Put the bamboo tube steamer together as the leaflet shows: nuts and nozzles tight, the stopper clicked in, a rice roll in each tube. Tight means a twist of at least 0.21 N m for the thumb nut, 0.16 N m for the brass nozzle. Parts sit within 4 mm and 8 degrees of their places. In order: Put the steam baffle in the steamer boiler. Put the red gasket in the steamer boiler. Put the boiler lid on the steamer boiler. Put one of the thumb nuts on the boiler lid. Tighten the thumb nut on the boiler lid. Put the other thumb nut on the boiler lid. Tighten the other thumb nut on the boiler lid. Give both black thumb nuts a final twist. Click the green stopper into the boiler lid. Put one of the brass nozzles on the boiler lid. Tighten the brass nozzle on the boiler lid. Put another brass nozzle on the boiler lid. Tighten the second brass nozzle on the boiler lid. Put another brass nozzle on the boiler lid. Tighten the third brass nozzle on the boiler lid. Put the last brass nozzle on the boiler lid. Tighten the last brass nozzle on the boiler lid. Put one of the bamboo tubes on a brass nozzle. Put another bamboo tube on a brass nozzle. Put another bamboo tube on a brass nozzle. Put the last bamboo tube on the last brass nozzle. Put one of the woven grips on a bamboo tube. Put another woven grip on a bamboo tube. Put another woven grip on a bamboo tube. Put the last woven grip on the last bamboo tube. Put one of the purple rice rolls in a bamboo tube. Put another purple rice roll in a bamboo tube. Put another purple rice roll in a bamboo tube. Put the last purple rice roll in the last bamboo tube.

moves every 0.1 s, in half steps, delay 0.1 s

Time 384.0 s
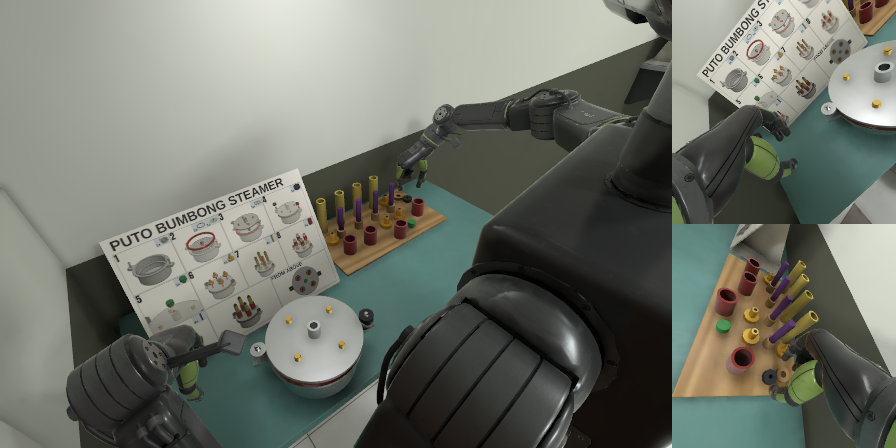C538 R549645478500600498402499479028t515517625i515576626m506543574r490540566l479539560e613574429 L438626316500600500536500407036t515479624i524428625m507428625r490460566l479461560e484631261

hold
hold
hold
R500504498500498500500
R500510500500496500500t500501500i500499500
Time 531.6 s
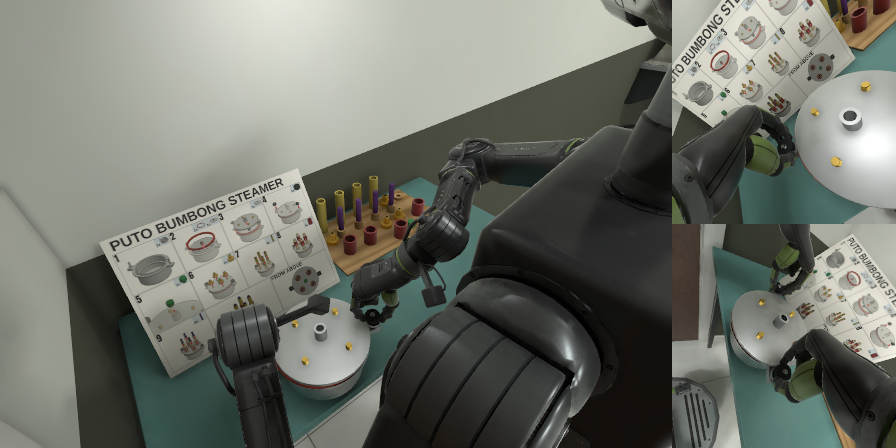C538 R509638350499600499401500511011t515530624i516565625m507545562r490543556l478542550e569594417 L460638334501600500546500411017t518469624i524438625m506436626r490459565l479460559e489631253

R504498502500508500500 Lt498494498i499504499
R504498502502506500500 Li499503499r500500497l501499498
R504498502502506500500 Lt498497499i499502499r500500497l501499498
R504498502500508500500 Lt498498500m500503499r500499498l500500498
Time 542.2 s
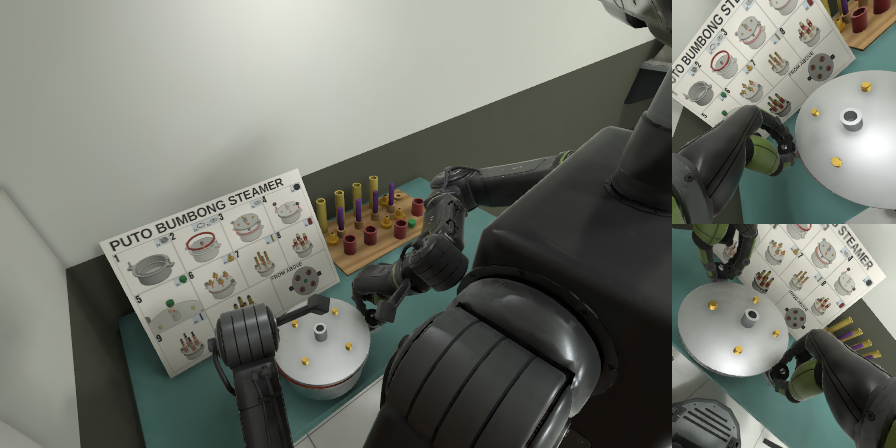C538 R509638351500600500425500566010t514529624i517563625m507545563r490543556l478542551e558603404 L459638334500600500546500411017t517469625i524439626m506437626r490459565l479460559e489632253

R502498500500506500500e492490500
R502498500500510500500e486482499
R502498498500512500500t512522492e482478499
R502498498500512500500e480474499
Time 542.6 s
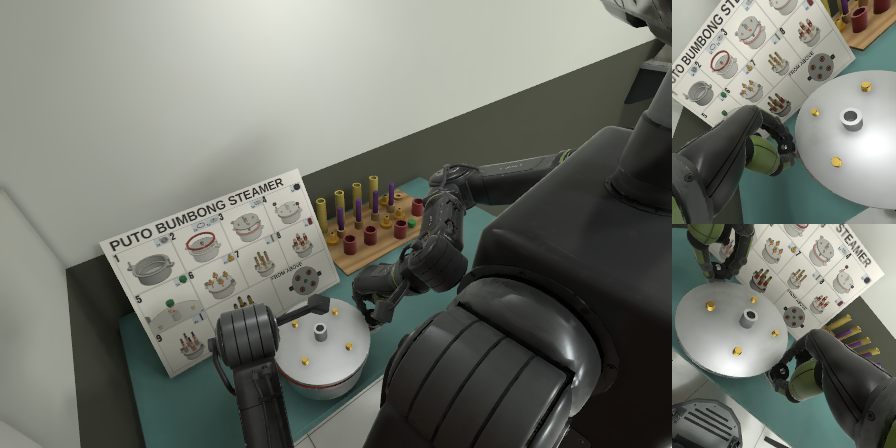C538 R509638351500600500427500569010t514529624i517563625m507545563r490543556l478542551e557601404 L459638334500600500546500411017t517469625i524439626m506437626r490459565l479460559e489631253

R502498498500512500500e478472499
R502498498500512500500e480474499
hold
R500498500500504500500
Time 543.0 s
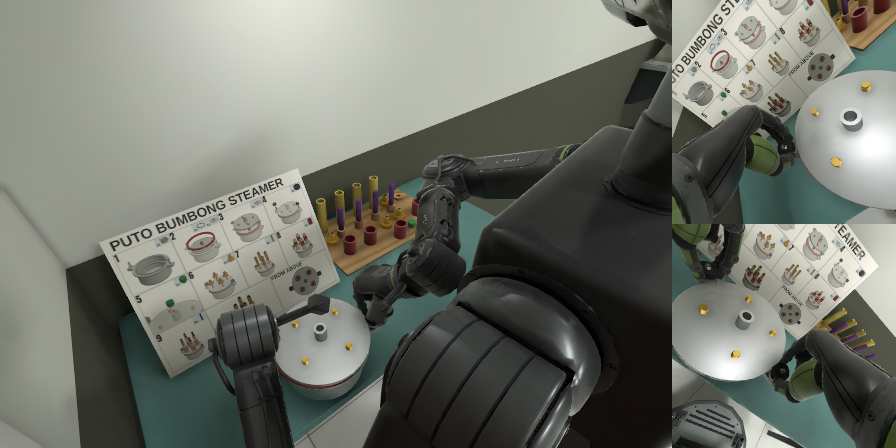C538 R509638351499600500433500574010t514529624i517564625m507545563r490543556l478542551e553595404 L459638334500600500546500411017t517469625i524439626m506437626r490459565l479460559e489631253

hold
hold
L502498498500506500500t499495499i499503499m500505499
L502498498500510502500t499489497i499506498m500507498r500500498l500500498
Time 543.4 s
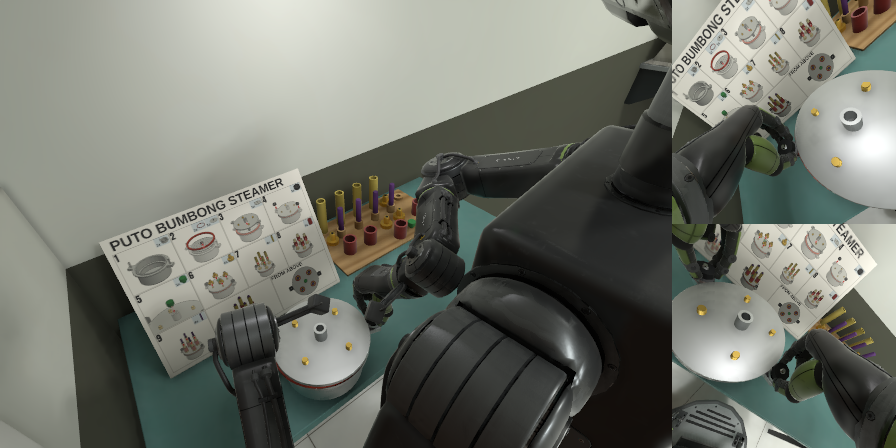C538 R509638351500600500434500575010t514529624i517564625m507545563r490543556l478542551e552595404 L459638334500600500546500411017t517469625i524439626m506437626r490459565l479460559e489631253

L502498498500512502500t500484495i499509497m500510496r500500497
L502498498500514500500l500500497
L502498498500514500500t498486495r500500497
L504498498500514500500i498507497r500500497l501499498
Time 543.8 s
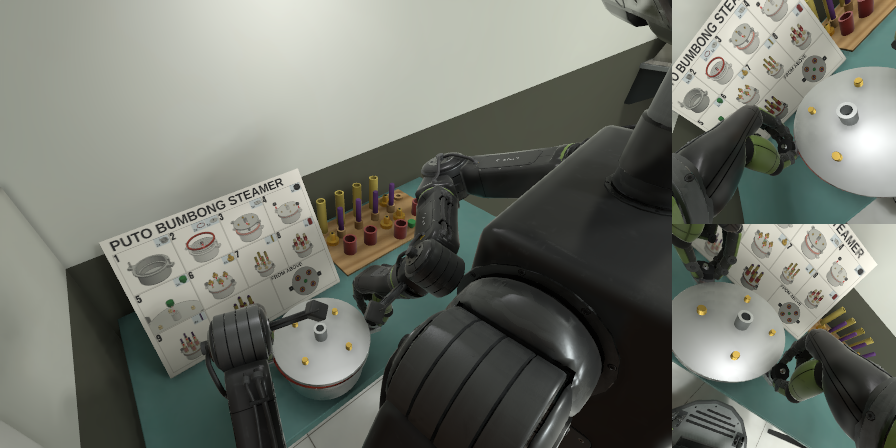C538 R509638351500600500434500575010t514529624i517563625m507545563r490543556l478542551e552595404 L459638334500600500537500407014t519467624i524440625m506438626r490459563l479460556e488630252

L504498498500514500500l501499498
L504498500500514500500r500500497l500499498
L504498500500514500500t496485495i499509497m500510496l500500498
L504496500500514500500t495484494i499510497m500510496r500499497l500500498
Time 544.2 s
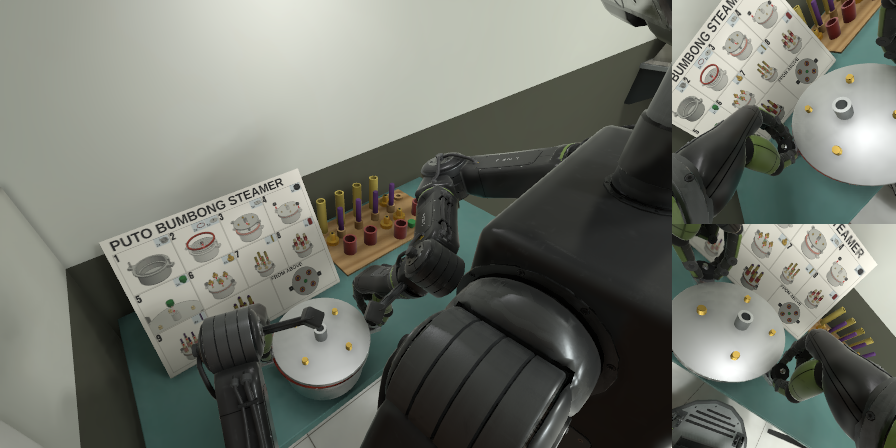C538 R509638351500600500434500575010t514529624i517563625m507545563r490543556l478542551e552595404 L459638334500600500528500404013t520467624i523439625m506438625r490459559l479459554e486629251

L504496500500516500500t495483494m500511496l500500498
L504496500500514500500t494483494
L504496500500510500500m500510496r499499499l500499499
L504498500500508500500t492484494i498509497m500509496
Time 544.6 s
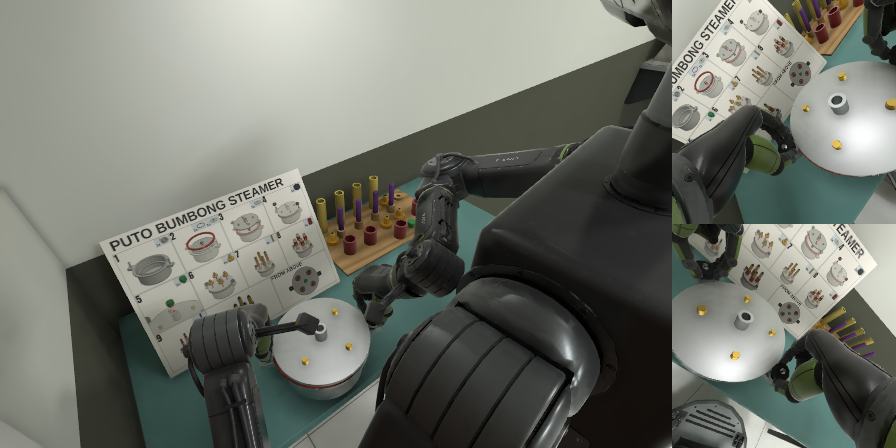C538 R509638351500600500434500575010t514529624i517563625m507545563r490543556l478542551e552595404 L459638334500600500519500402012t521467624i524440625m506439625r490458557l479459552e484627250

L504498500500508500500
Lt491485495i498508498r500499499
L506498498500506500500t490486495m500508496
L506498498500506500500
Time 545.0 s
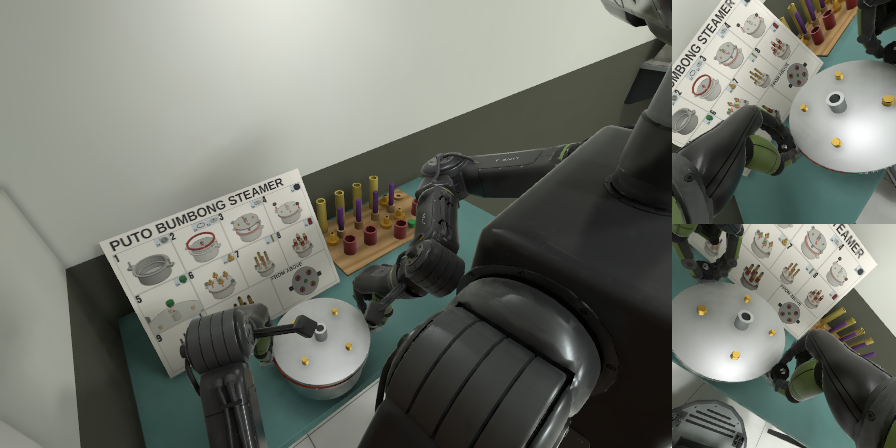C538 R509638351500600500434500575010t514529624i517563625m507545563r490543556l478542551e552595404 L459638334500600500516500401013t522467624i524440626m506439625r490457556l479458551e483627250

L504498500500506500500t489486495i499508497
L504498500500508500500t489487495m501508497
hold
L504496498500506500500
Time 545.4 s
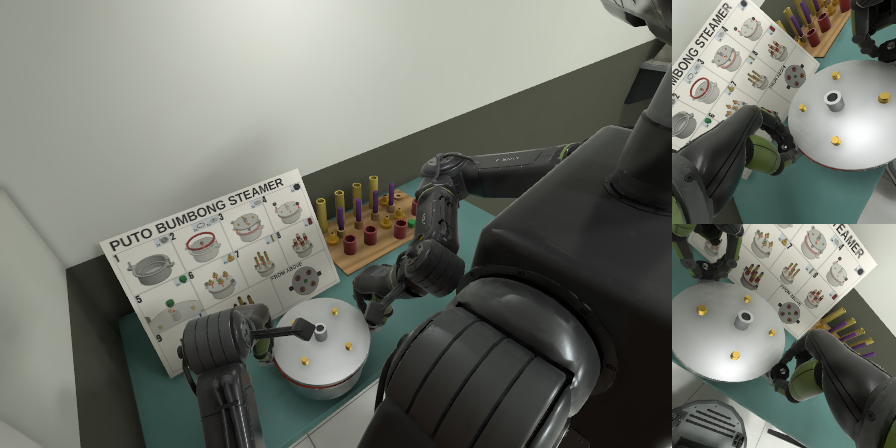C538 R509638351500600500434500575010t514529624i517563625m507545563r490543556l478542551e552595404 L459638334500600500512501401013t521467624i524440625m506439625r490457556l479458551e483626249

R502498500500500500500 L502498500500500500500
hold
hold
hold
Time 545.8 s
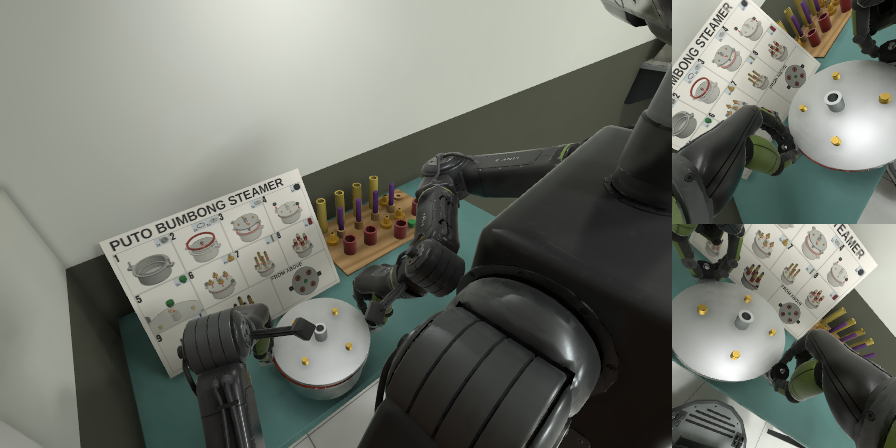C538 R509638351500600500433500574010t514529624i517563625m507545563r490543556l478542551e552595404 L459638334500600501513501401013t521467624i524440625m506439625r490457556l479458551e483626249

hold
L504498500500500500500
R500498504500500500500e498488506 Lt488485495i499507498
R500498506500496500500e498478510 L504498498500498500500
R498498510500496502500e499474514 L502498498500496500500
R497498512500496502500 L502498500500494500500
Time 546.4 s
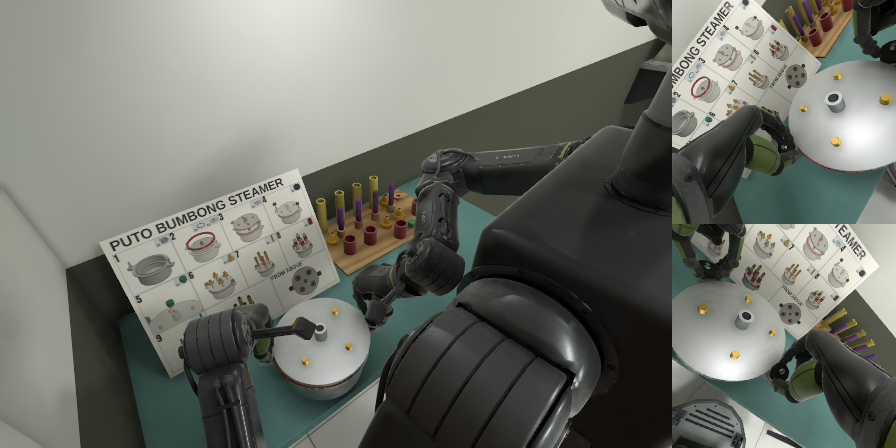C538 R509638352500600500431500573011t515528624i517563625m507545563r490543556l478542551e552593405 L459638334500600501515501401013t521467624i524440625m506438626r490457556l479458551e483627249

R495496514500494500500 L502498500500494500500t489487495i498506498
R495496516500494500500 L502498500500494500500t490488495m500508496
R495498518502494500500 L502498500500494500500t490489496m500508497
R495498518502494502500 L502498502498492500500i499505498
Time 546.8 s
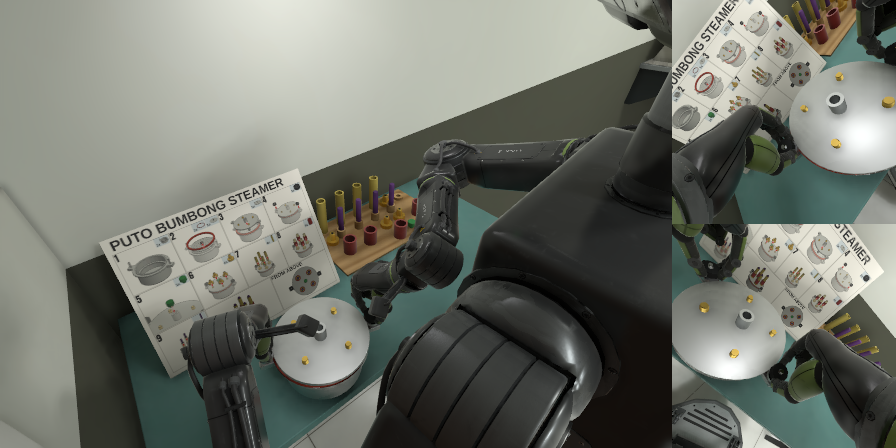C538 R508638353500600499428501569012t517527624i517562624m507545563r490543556l478542551e554589408 L459638334500600501520501402013t520467624i524440625m506438626r490457556l479458551e484628250

R493496516500494502500 L502498502498492500500t490486495i499506498m500509496
R493498516500494500500 L502498502500494502500t490485494
R493498516500494500500i501486495 L502498500500494502500t490484494m500510496
R495496516502494502500e509484512 L502498500500494500500
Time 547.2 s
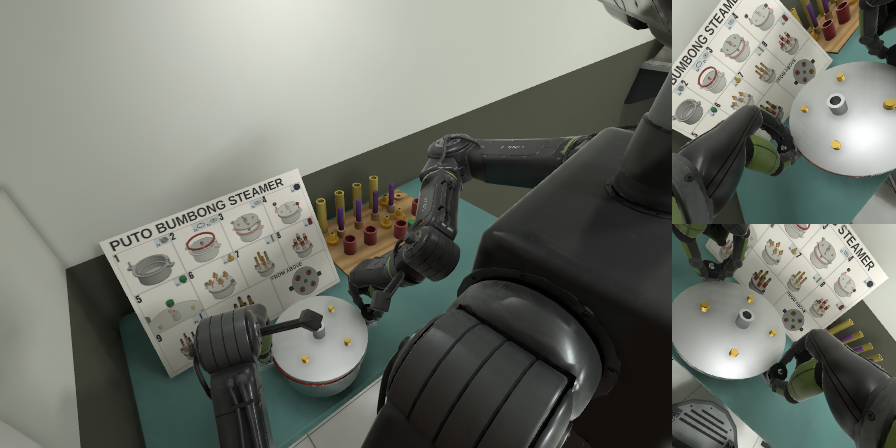C538 R507638356500600499423501564012t518526624i517561624m507545563r490543556l478542551e556588411 L459638334499600500527500404013t519468624i524440625m506438625r490457556l479458551e485628250

R495496516502494502500 L502498502500494500500t490484494i499506498
R493498516500492502500 L502498502500492500500
R493498514500492502500t503524492 L504498502500492500500
R495498512500492500500 L500498500500492500500i500503499m500513494
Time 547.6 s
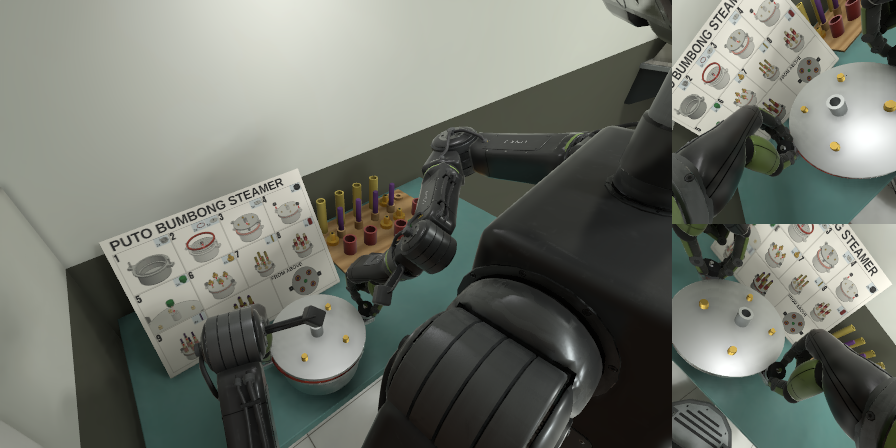C538 R506638359500600500420500560011t522527624i516561624m507545563r490543556l478542551e559585414 L459638334499600500532500405013t516467624i523443624m506437626r490457556l479458551e486629251

R495496512500494500500 L500498500500494500500i500501500
R493496512500494500500t500524492 L500498500500494500500
R493498512500492502500 L500498502500492500500
R495498512500492502500 L500498502500492500500
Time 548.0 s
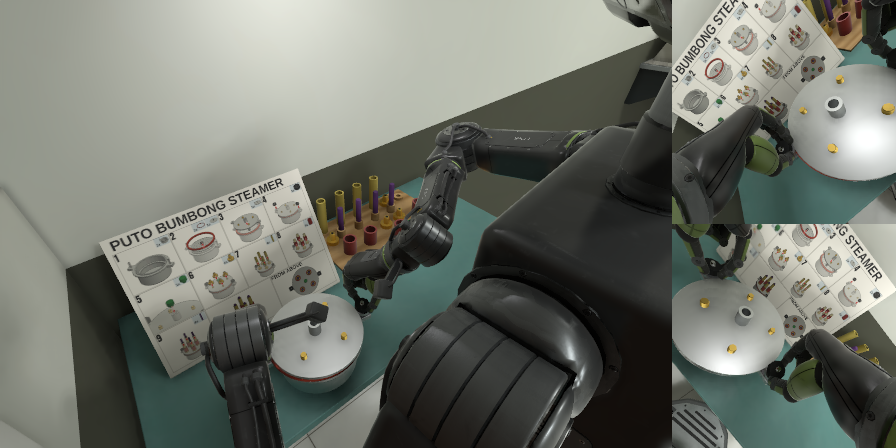C538 R505638361500600499416501555011t522528624i516561624m507545563r490543556l478542551e561584416 L459638334500600500538501407012t515467624i523444624m506436626r490457556l479458551e487630251

R495498512500492500500t499523492e514502507 L502498502500492500500t495485495i500499500
R493498514502492500500 L502498500500492500500
R493498514500492502500 L500498500500494500500
R495498512500494502500t497523492i502485495 L500498500500494500500
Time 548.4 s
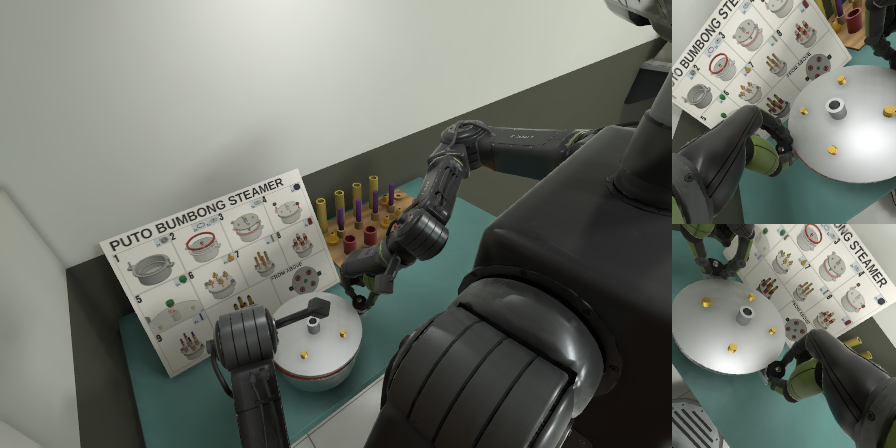C538 R504638363500600500413500549011t522528624i516561624m507545563r490543556l478542551e563583417 L459638334500600501544501410013t514468624i523443624m506436626r490457556l479458551e488630252

R496498510 Lt497485495i499505498m500512495
R498498508500498500500
hold
Lt498484495i499502500
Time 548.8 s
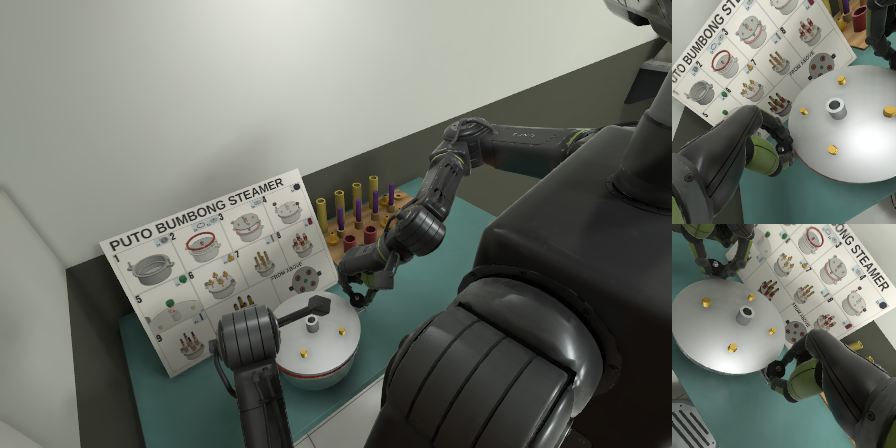C538 R503638364500600499411500546010t521528624i515562624m507545563r490543556l478542551e565583418 L459638334500600501547501411012t514468624i523445624m506437626r490457556l479458551e489631252

Rt496522492i503484494
R502498500500500500500 L502498500
hold
hold
Rt496521493i503483494
Lt499485495
R502498500
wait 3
Rt498513497i502489497 Lt500490497m500508497
Rt499502500i500498500 Lt500498500i500501500m500501500
Rt500498500i500502500 Lt500502500i500498500m500498500
Rt500497500i500504500 Lt500504500i500496500m500496500
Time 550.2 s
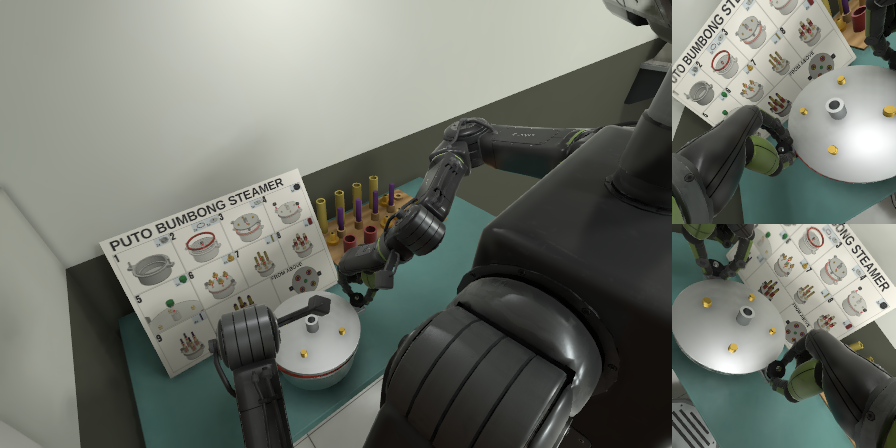C538 R503638364500600499411500546011t519528624i515563625m507545563r490543556l478542551e565583418 L459638334500600501546501411013t515468624i523445624m507436626r490457556l479458551e489631252

Rt499492500i500508500m500500502r500499501l500499501 Lt500507499i500489500m500493499r500501501l500501501
Rt498488499i500514500m500501504r500497503l500500503 Lt500517499i501483500m500486499r500501502l500502504
Rt497491500i500510501m500498507r500498506l500499503 Lt500513500i501479500m500490499r500502506l500501503
Rm499498508l501497504 Lt500508501i501487501m500494500r500501504l501501505
